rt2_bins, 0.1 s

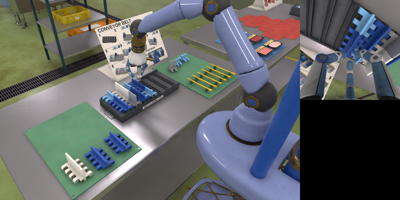R 599 96 111, 13 -3 -99, 1 100 -3, 26, tips 0 -21 147, 18 10 146, -18 10 146. Base. Camera -137 717 725, 56 -54 -62, -69 -72 0

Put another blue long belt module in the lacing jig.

0 121 140 133 128 130 128 208 128 128 128 128 128 128 128 128 128 128 128 128
